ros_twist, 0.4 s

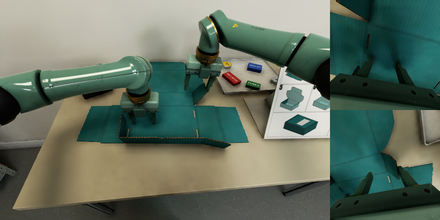R 634 -119 72, 0 6 -100, -5 -100 -6, 70. L 521 76 15, 0 0 -100, 0 -100 0, 60. Base. Head 0 50. Camera 201 0 455, 64 0 -77, 0 -100 0

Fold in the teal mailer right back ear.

right_twist: {linear: {x: -0.001, y: 0.071, z: 0.021}, angular: {x: 0.00, y: 0.00, z: -0.01}}
right_gripper: {position: 0.070}
left_twist: {linear: {x: 0.000, y: 0.000, z: 0.000}, angular: {x: 0.00, y: 0.00, z: 0.00}}
left_gripper: {position: 0.060}
cmd_vel: {linear: {x: 0.000, y: 0.000}, angular: {z: 0.000}}
head: {pan: 0.00, tilt: 0.00}
